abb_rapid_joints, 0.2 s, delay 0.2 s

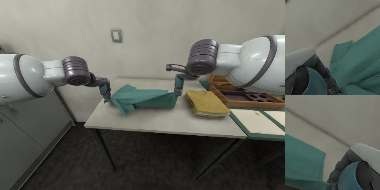R joints 138 53 -93 123 60 -85 80, 720 -170 149, 5 -2 -100, 99 -16 5, 0, tips 20 54 154, 29 69 156, 6 59 154. L joints 137 64 -99 124 57 -69 67, 726 246 98, 7 0 -100, -100 -1 -7, 0, tips 20 -49 154, 29 -65 155, 6 -62 154. Torso joints 278. Base. Head 3 35. Camera 266 4 444, 82 4 -57, 5 -100 0
T_ROB_R: MoveAbsJ [138.0,53.0,-93.0,123.3,60.1,-84.6,80.5], vmax, fine, tool0;
T_ROB_R: g_MoveTo 0.0;
T_ROB_R: Set_thumb [20.4,54.0,153.8];
T_ROB_R: Set_index [28.5,69.1,155.9];
T_ROB_R: Set_middle [6.2,59.0,153.5];
T_ROB_L: MoveAbsJ [136.8,64.2,-98.8,123.5,56.9,-68.5,67.3], vmax, fine, tool0;
T_ROB_L: g_MoveTo 0.0;
T_ROB_L: Set_thumb [19.8,-48.6,154.3];
T_ROB_L: Set_index [29.2,-64.7,155.3];
T_ROB_L: Set_middle [5.8,-62.4,154.5];
Set_torso [277.9];
Set_base [0.0,0.0,0.0];
Set_head [3.0,35.1];

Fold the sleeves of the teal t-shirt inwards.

T_ROB_R: MoveAbsJ [135.3,54.0,-93.3,124.9,60.2,-84.3,81.5], vmax, fine, tool0;
T_ROB_R: g_MoveTo 0.3;
T_ROB_R: Set_thumb [25.4,87.8,138.5];
T_ROB_R: Set_index [28.4,43.5,145.0];
T_ROB_R: Set_middle [6.9,51.7,149.0];
T_ROB_L: MoveAbsJ [133.6,64.5,-99.4,124.1,53.2,-67.2,69.0], vmax, fine, tool0;
T_ROB_L: Set_thumb [25.4,-84.8,138.5];
T_ROB_L: Set_index [28.8,-41.2,144.7];
T_ROB_L: Set_middle [6.7,-52.2,148.8];
